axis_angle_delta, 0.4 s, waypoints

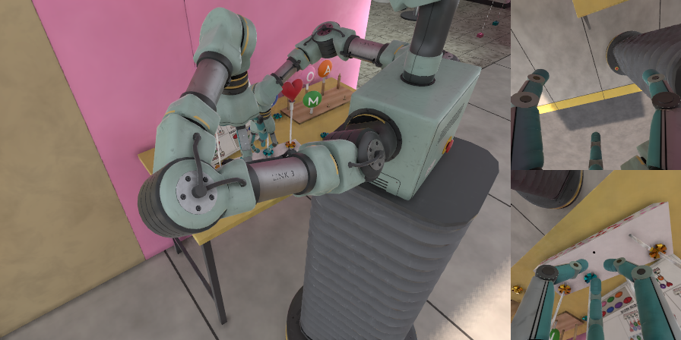R 516 -59 183, 4 -3 -100, 99 15 4, 28, tips 0 -22 146, 19 11 146, -19 11 146. L 240 336 545, 0 1 -100, 0 -100 -1, 142, tips 0 82 147, 71 -41 147, -71 -41 147. Base. Camera -166 721 988, 51 -55 -66, -75 -66 -4

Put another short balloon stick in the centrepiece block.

right position: -6.6 -16.7 -1.7; rotation: 0.26 0.40 0.88 3.1; gripper: 2.7; thumb: 0.0 0.0 0.0; index: 0.0 0.0 0.0; middle: 0.0 0.0 0.0
left position: 0.0 0.0 0.0; rotation: 0.96 -0.21 0.17 0.1
base: 0.0 0.0 0.0
